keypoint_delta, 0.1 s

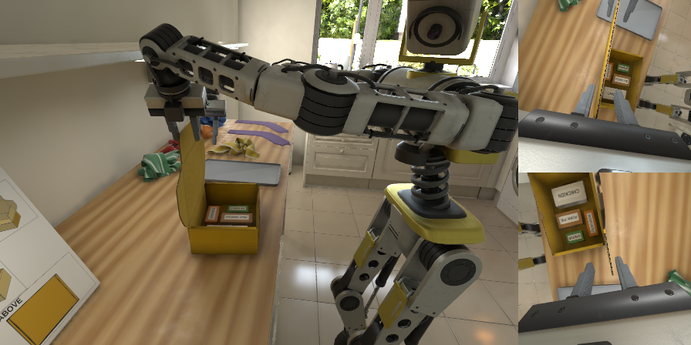R -153 289 893, -2 96 -29, -100 -3 -1, 38. L -158 203 669, 3 88 47, 100 -3 0, 36. Base. Camera 487, 1 40 92, 100 -2 0

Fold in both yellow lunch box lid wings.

R499514494464499500540501501 L503514507462501501534498501 B500500500
